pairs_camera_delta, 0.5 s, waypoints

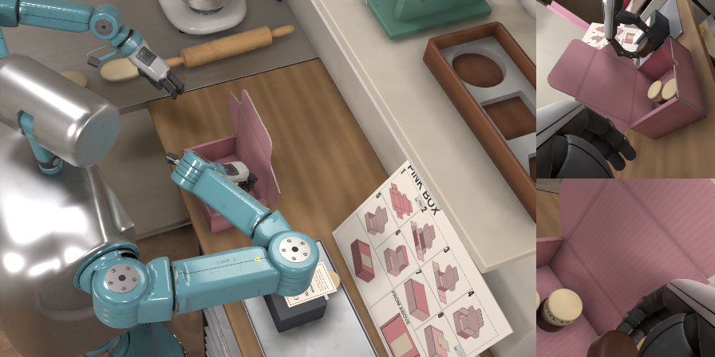R -85 35 1562, -5 55 83, 80 -47 36, 43, tips 15 17 124, 21 75 125, 4 77 125. L -251 -220 1686, 23 44 87, -81 -41 42, 36, tips 15 -21 124, 21 -72 125, 4 -72 125. Base. Camera 2353, 6 -55 -83

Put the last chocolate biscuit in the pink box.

R: position x=-11 y=-17 z=+29 rotation rx=-0.5 ry=+4.1 rz=+6.3 grip=-15 thumb thumb_x=+1 thumb_y=+11 thumb_z=-2 index index_x=-1 index_y=-9 index_z=-1 middle middle_x=+0 middle_y=-2 middle_z=+0 | L: position x=+0 y=-1 z=-1 rotation rx=-0.1 ry=+0.0 rz=+0.2 grip=+1 thumb thumb_x=+0 thumb_y=+0 thumb_z=+0 index index_x=+0 index_y=-1 index_z=+0 middle middle_x=+0 middle_y=+0 middle_z=+0 | base forward=+0 left=+0 turn_left=+0.0
